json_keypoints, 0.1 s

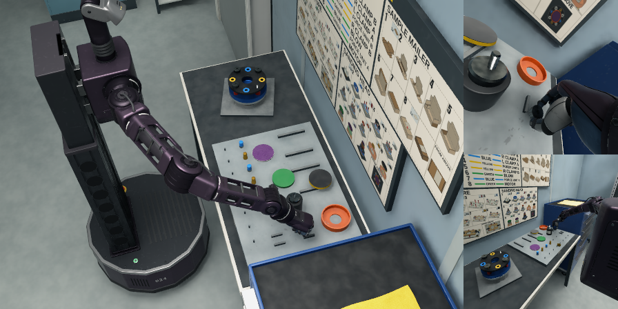R 492 -562 49, 0 0 -100, 93 -36 0, 11, tips 12 24 104, 13 56 105, 6 38 53, -9 35 47, -18 35 43. Base. Camera 129 -1400 1577, 12 61 -78, 96 -28 -7
{"arm": {"points": [491.6, -562.1, 168.9, 477.4, -556.3, 48.9, 506.2, -567.3, 48.9], "thumb": [12.3, 23.5, 104.2], "index": [13.4, 56.1, 105.0], "middle": [5.6, 37.7, 52.5], "ring": [-8.6, 35.0, 47.3], "little": [-18.2, 34.7, 42.7]}, "base": [0.0, 0.0, 0.000]}

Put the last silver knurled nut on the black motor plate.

{"arm": {"points": [490.7, -561.4, 172.3, 481.6, -557.6, 52.3, 500.2, -564.7, 52.3], "thumb": [13.5, 32.5, 101.8], "index": [13.6, 47.0, 102.5], "middle": [5.6, 37.2, 52.9], "ring": [-8.8, 35.3, 47.2], "little": [-17.9, 34.7, 42.5]}}
